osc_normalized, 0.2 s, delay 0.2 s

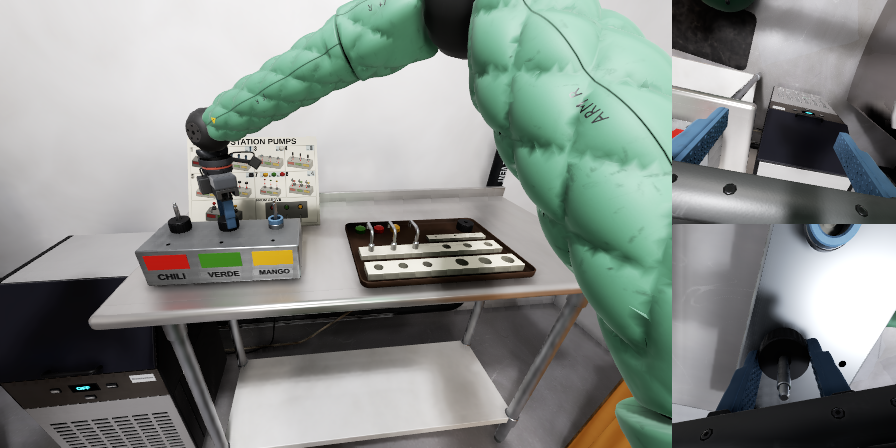R 754 199 1054, -1 0 -100, -87 -50 1, 47. L 485 515 1201, 0 0 -100, 0 100 0, 110. Base. Head -6 27. Camera 151 -3 1343, 88 -10 -46, -10 -99 1

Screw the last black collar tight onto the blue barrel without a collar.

[0.000, 0.000, 0.000, 0.000, 0.000, 0.000, -0.05, 0.000, 0.000, 0.000, 0.000, 0.000, 0.000, -1.00, 0.000, 0.000, 0.000, 0.000, 0.000]
